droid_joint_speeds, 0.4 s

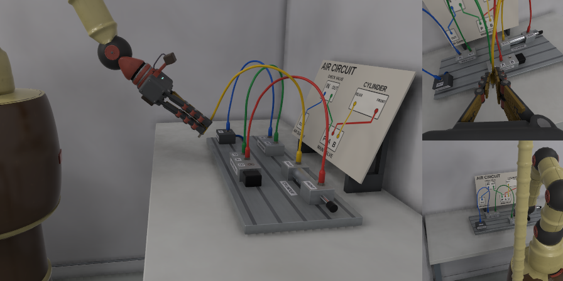R joints 20 -20 84 91 -9 -25 -164, 574 -181 927, 74 -21 -64, -39 -91 -15, 12. Torso joints 258. Camera 322 -1012 1138, 30 91 -29, 95 -32 0

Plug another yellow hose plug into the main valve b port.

[0.59, 0.50, 0.00, -0.15, -0.79, -1.06, -0.07, 1.00, -0.007]
